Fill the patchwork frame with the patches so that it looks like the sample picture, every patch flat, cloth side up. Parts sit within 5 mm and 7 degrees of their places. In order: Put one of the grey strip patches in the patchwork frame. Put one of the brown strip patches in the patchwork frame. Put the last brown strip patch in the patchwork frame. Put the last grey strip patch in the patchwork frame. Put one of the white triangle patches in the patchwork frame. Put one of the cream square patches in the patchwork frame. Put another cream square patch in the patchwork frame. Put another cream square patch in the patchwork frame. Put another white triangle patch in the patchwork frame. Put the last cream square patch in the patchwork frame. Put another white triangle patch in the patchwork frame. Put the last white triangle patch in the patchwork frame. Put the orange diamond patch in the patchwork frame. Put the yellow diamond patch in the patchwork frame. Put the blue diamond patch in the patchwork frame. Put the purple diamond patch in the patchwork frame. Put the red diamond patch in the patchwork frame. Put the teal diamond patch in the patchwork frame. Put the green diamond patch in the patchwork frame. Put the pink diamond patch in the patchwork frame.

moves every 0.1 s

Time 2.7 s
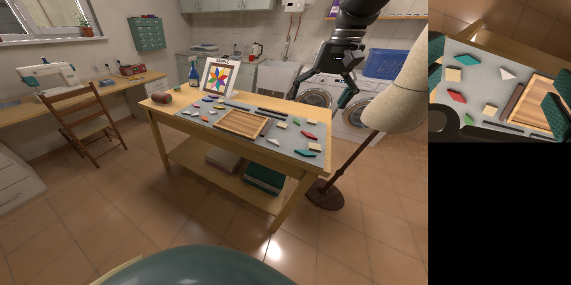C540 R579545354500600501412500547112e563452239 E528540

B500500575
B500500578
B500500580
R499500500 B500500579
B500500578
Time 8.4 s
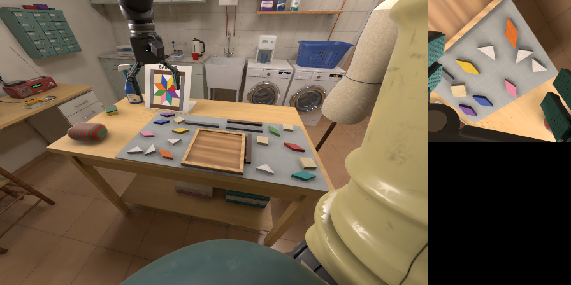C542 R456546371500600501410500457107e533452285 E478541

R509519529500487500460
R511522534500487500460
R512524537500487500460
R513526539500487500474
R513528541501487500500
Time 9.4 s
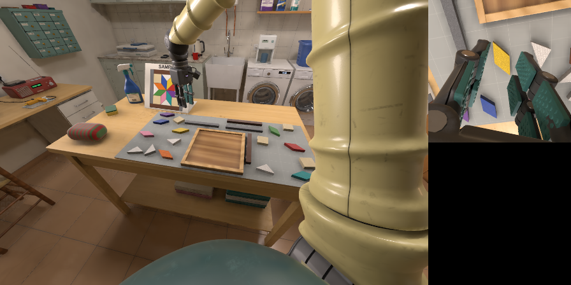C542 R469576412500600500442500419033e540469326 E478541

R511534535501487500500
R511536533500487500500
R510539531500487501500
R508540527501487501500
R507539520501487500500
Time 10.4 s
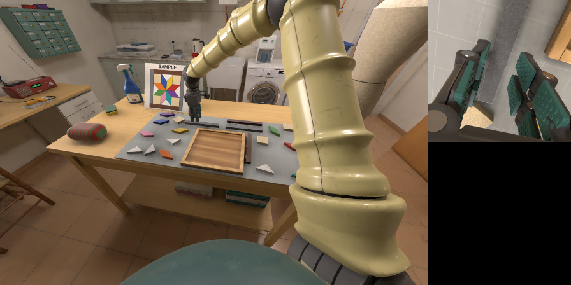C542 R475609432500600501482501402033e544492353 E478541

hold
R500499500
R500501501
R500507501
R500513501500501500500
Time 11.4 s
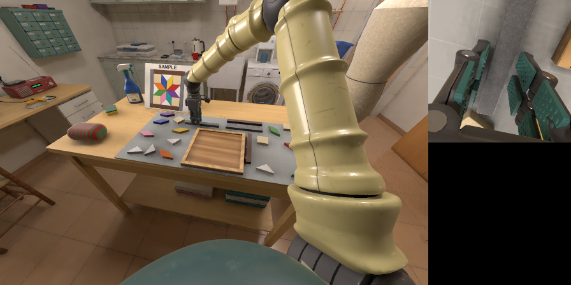C542 R475615432500600501481501402033e543494355 E478541

hold
R500500500500500500486
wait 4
R499500500500500500495
hold
hold
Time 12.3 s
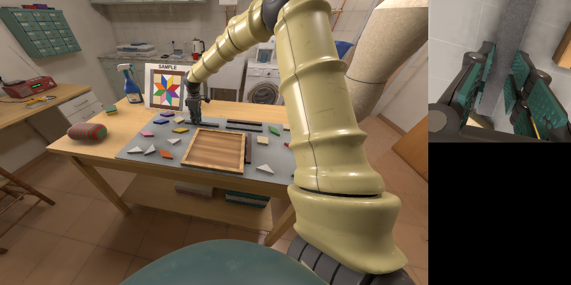C542 R475615432500600501481501402023e543494355 E478541

hold
R500490499
R501481498500501500500
R505475495500507500500
R510475490500514500500
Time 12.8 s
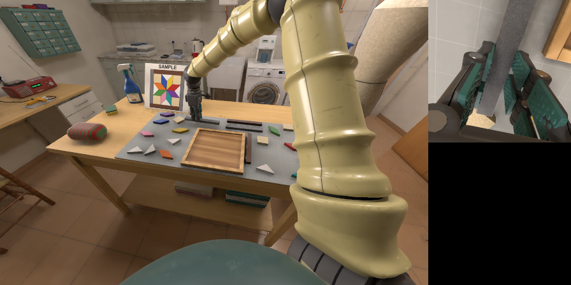C542 R477607431500600501474501404023e544491352 E478541

R516479484500517500500
R523486478500518500500
R526492475500519500500
R527496473499519500500
R528498473499519499500e510480477
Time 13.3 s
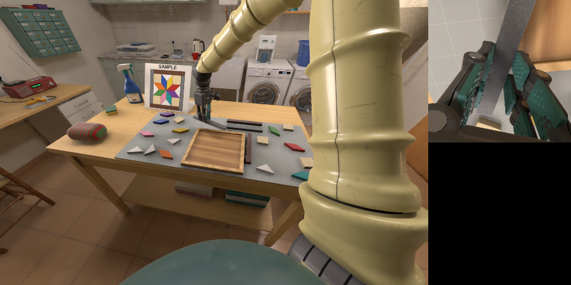C542 R490601418499600501442500419023e550478339 E478541

R528499473499519499500e509481477
R528499473500518499500e507482476
R528499472500518499500e506482475
R527499472499519500500e505483475
R528500473499519500500e503484475
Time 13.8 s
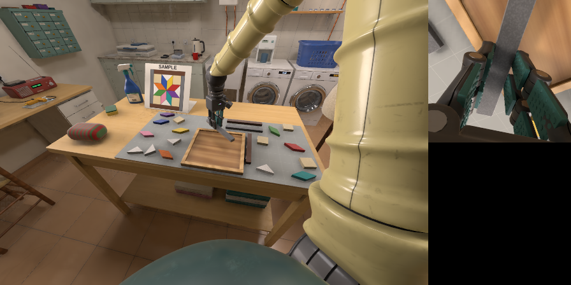C542 R505601403499600501417500444023e554468326 E478541

R528500473499519500500e503485475
R528499473500519499500e502486475
R528499473500519499500e501486474
R527499473499518500500
R526500474499518500500
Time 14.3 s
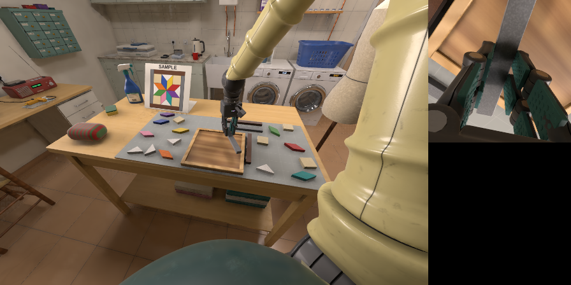C542 R521601389499600501403499477023e556460311 E478541

R526501475499519499500
R522502478500519499500
R518505481500518499500
R513508487500518500500
R507510494499516500500
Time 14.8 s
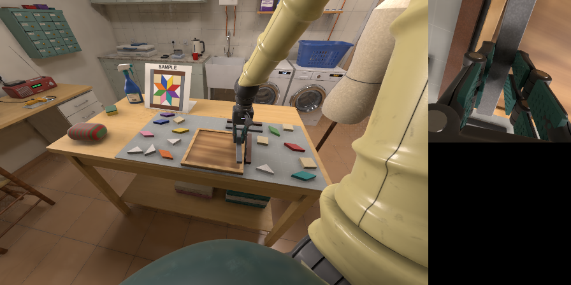C542 R531604379499600501401499512023e553456302 E478541

R503507497499510499500
R500503499500504499500
R500500499
hold
hold
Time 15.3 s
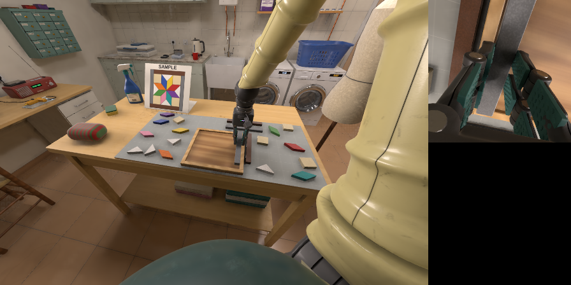C542 R532606379500600501402500518023e549456303 E478541

hold
hold
hold
R500501500
R500503499500500501500
R499505499
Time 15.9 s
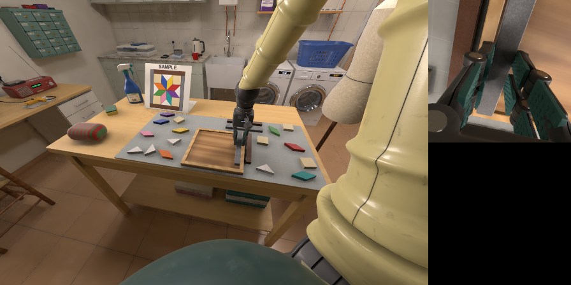C542 R532607378499600501402499518023e550456304 E478541

R500505499
R500505500
R499505500
R499505500
R500504500
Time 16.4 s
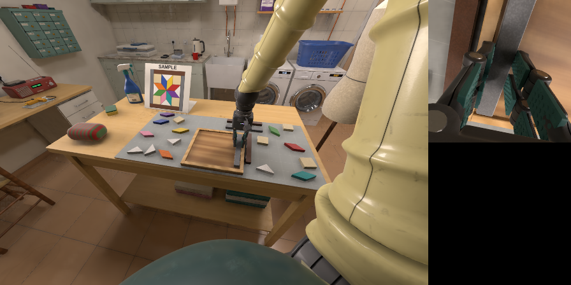C542 R531610379499600501402499518023e550457306 E478541

R500504499
R501505498
R501504498
R500503499
hold
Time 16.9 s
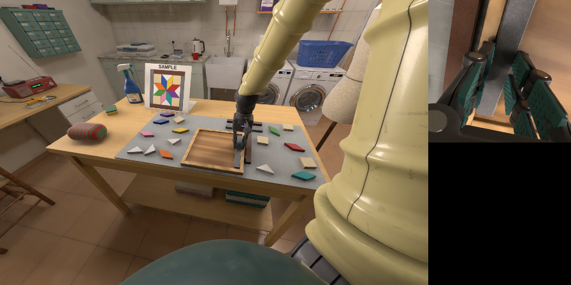C542 R532612378499600501402499518023e550458308 E478541

hold
hold
R500500499500500500515
R500500500500500500506
R500500500
hold
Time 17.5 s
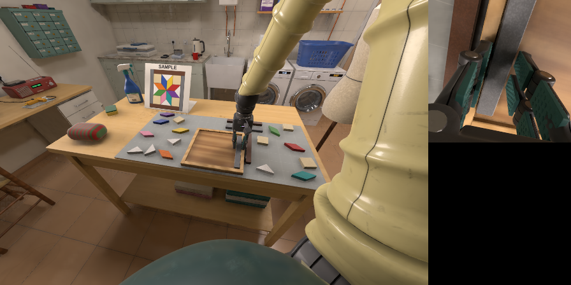C542 R532612378499600501402499518029e550458308 E478541

hold
hold
R502493501
R506488504500500500497
R514490509500501500500
R521496514
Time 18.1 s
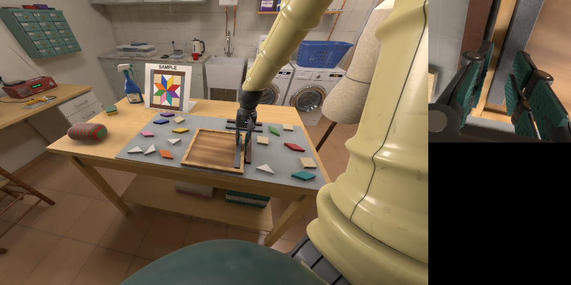C542 R536608381499600501402499519026e552458306 E478541

R524500517
R524502515
R518503512
R512504508
R506503504
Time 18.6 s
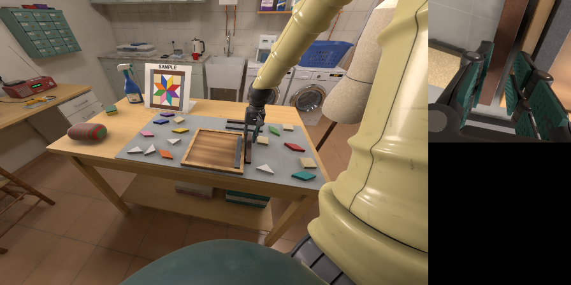C542 R546610387499600500402499519026e559460311 E478541

hold
hold
hold
R502501492501501502500
R504502483501501505500
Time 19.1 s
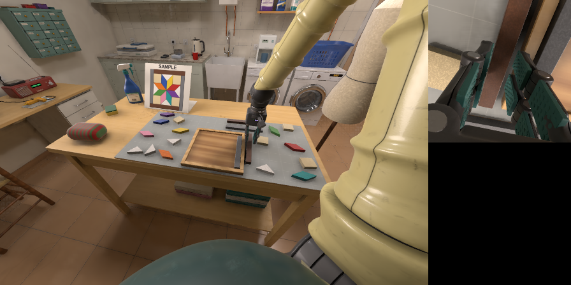C542 R547610385497600501402497520026e561460310 E478541

R506502479502500507500
R505503481502500507500
R502505489
R500508496
R500508500
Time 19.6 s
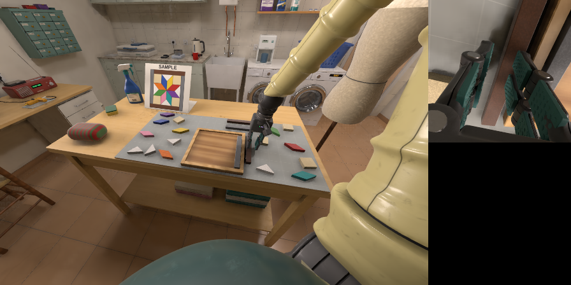C542 R549614379490599503403489520026e572460307 E478541

R500505500
hold
R500500499
R500501497e505500499
R501501495e506500498
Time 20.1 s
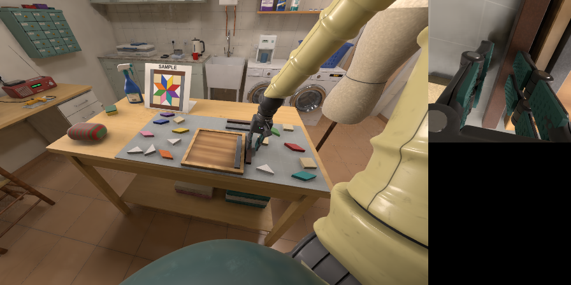C542 R549614378490599503403489520026e573460308 E478541

R502501493e503499497
R502500493e501499496
R502500493e500499496
R502500494e500499497
R502500494e500499497
